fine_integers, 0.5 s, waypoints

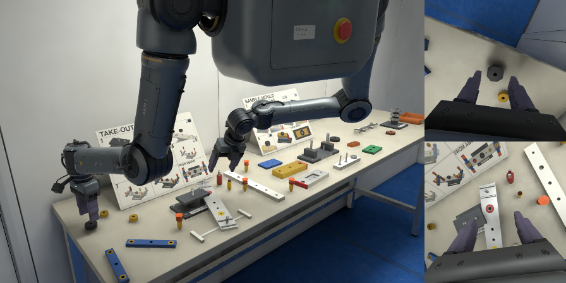R 382 -35 138, 43 12 -90, -7 -98 -17, 73. L 435 423 57, 0 0 -100, 93 37 0, 54. Base. Camera -585 478 618, 85 -42 -33, -45 -89 -3
38176,-3450,13810,-29172,1558,-6483,7300,43493,42311,5726,17572,25998,52,5424,0,0,0

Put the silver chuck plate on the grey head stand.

32789,1439,15433,-30232,2202,-8538,7300,43481,42300,5718,17567,25994,44,5424,-6,16,0
